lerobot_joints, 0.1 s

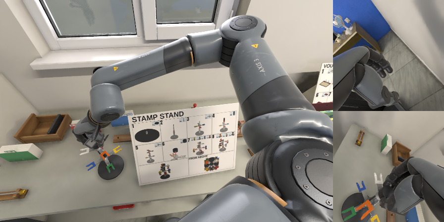R joints 96 55 -90 112 -103 44 -140, 466 48 202, 0 0 -100, 70 71 0, 19, tips 16 28 123, 25 65 124, 6 63 124, -13 42 57. L joints 109 102 -116 100 -81 114 -14, 379 446 262, 0 0 -100, 91 -42 0, 42, tips 16 -18 123, 26 -76 124, 6 -76 124, -13 -40 67. Torso joints 618. Base. Camera 121 -40 624, 61 -35 -72, -49 -87 0
{"right_j1.pos": 96.1, "right_j2.pos": 55.2, "right_j3.pos": -90.2, "right_j4.pos": 111.5, "right_j5.pos": -103.0, "right_j6.pos": 43.8, "right_j7.pos": -139.8, "right_grip.pos": 20, "right_thumb_x.pos": 16.1, "right_thumb_y.pos": 28.3, "right_thumb_z.pos": 123.2, "right_index_x.pos": 25.2, "right_index_y.pos": 65.3, "right_index_z.pos": 124.4, "right_middle_x.pos": 5.6, "right_middle_y.pos": 63.2, "right_middle_z.pos": 124.4, "right_ring_x.pos": -13.5, "right_ring_y.pos": 42.3, "right_ring_z.pos": 56.8, "left_j1.pos": 108.6, "left_j2.pos": 101.6, "left_j3.pos": -116.0, "left_j4.pos": 99.6, "left_j5.pos": -81.2, "left_j6.pos": 114.3, "left_j7.pos": -13.9, "left_grip.pos": 44, "left_thumb_x.pos": 16.1, "left_thumb_y.pos": -17.7, "left_thumb_z.pos": 123.2, "left_index_x.pos": 26.2, "left_index_y.pos": -75.7, "left_index_z.pos": 124.2, "left_middle_x.pos": 5.6, "left_middle_y.pos": -76.3, "left_middle_z.pos": 124.1, "left_ring_x.pos": -13.1, "left_ring_y.pos": -40.4, "left_ring_z.pos": 66.6, "t1.pos": 618.0, "forward.pos": 0.0, "left.pos": 0.0, "turn_left.pos": 0.0}

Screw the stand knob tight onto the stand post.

{"right_j1.pos": 96.5, "right_j2.pos": 55.7, "right_j3.pos": -89.8, "right_j4.pos": 111.8, "right_j5.pos": -102.4, "right_j6.pos": 44.2, "right_j7.pos": -139.9, "right_grip.pos": 5, "right_thumb_x.pos": 21.0, "right_thumb_y.pos": 60.1, "right_thumb_z.pos": 111.0, "right_index_x.pos": 24.2, "right_index_y.pos": 49.4, "right_index_z.pos": 119.2, "right_middle_x.pos": 5.6, "right_middle_y.pos": 47.4, "right_middle_z.pos": 117.0, "right_ring_x.pos": -13.3, "right_ring_y.pos": 41.5, "right_ring_z.pos": 57.2, "left_j1.pos": 108.7, "left_j2.pos": 101.9, "left_j3.pos": -116.0, "left_j4.pos": 100.0, "left_j5.pos": -81.3, "left_j6.pos": 114.3, "left_j7.pos": -13.7, "left_grip.pos": 43, "left_thumb_x.pos": 16.3, "left_thumb_y.pos": -17.7, "left_thumb_z.pos": 123.2, "left_index_x.pos": 26.2, "left_index_y.pos": -76.6, "left_index_z.pos": 124.2, "left_middle_x.pos": 5.6, "left_middle_y.pos": -76.3, "left_middle_z.pos": 124.1, "left_ring_x.pos": -13.2, "left_ring_y.pos": -40.4, "left_ring_z.pos": 66.7, "t1.pos": 618.4, "forward.pos": 0.0, "left.pos": 0.0, "turn_left.pos": 0.0}
